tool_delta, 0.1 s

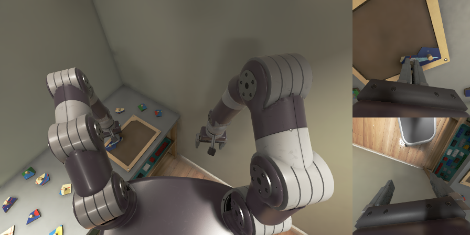R 147 676 306, 0 100 0, -100 0 6, 94. L -328 804 405, 0 100 -1, -93 0 -36, 11. Base. Camera 1598, 0 83 56, 100 0 0

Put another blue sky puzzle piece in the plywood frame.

R500500500500500500500 L500503503500500500489 B500500500
